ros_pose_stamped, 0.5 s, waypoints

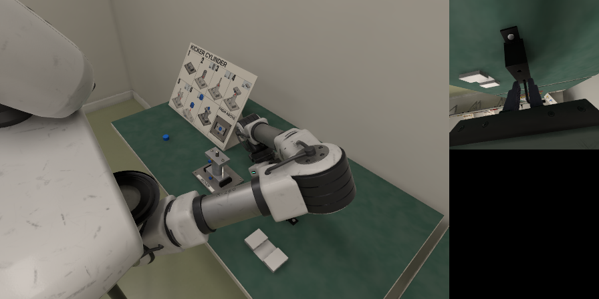R 644 -24 66, 6 -71 -71, 100 9 0, 17. Base. Camera 231 -327 669, 42 62 -66, 83 -55 1
pose: {position: {x: 0.6444, y: -0.0242, z: 0.0658}, orientation: {x: 0.621, y: 0.683, z: -0.259, w: 0.283}}
gripper: {position: 0.0171}
base: {forward: 0.0000, left: 0.0000, turn_left: 0.000}

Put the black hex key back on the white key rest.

pose: {position: {x: 0.6445, y: -0.0364, z: 0.0629}, orientation: {x: 0.621, y: 0.684, z: -0.259, w: 0.283}}
gripper: {position: 0.0165}
base: {forward: -0.0002, left: 0.0002, turn_left: 0.000}
